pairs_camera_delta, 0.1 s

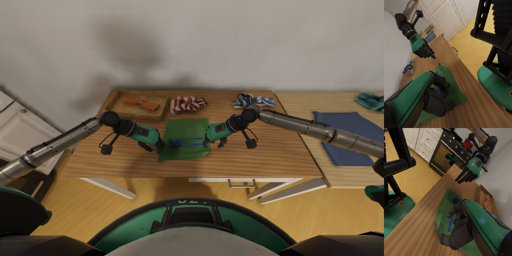R 94 82 574, 0 60 80, -100 0 0, 26, tips 15 18 124, 15 75 126, 7 44 74, -10 40 66, -22 39 60. L -167 96 564, 1 60 80, -100 1 0, 18, tips 15 -31 124, 24 -64 126, 6 -63 125, -10 -40 66, -21 -39 60. Base. Head 0 52. Camera 1424, 0 -60 -80

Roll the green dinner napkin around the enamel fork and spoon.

R: position x=+0 y=+13 z=+17 rotation rx=-0.1 ry=+0.0 rz=+0.0 grip=-1 thumb thumb_x=+0 thumb_y=+0 thumb_z=+0 index index_x=+0 index_y=+0 index_z=-1 middle middle_x=+0 middle_y=+0 middle_z=-1 ring ring_x=+0 ring_y=+0 ring_z=+0 little little_x=+0 little_y=+0 little_z=-1 | L: position x=+0 y=+13 z=+17 rotation rx=+0.0 ry=+0.0 rz=+0.0 grip=+1 thumb thumb_x=+0 thumb_y=-1 thumb_z=+0 index index_x=+1 index_y=+0 index_z=+1 middle middle_x=+0 middle_y=+0 middle_z=+0 ring ring_x=+0 ring_y=+0 ring_z=+0 little little_x=+1 little_y=+0 little_z=+0 | base forward=+0 left=+0 turn_left=+0.0 | head pan=+0.1 tilt=-0.1
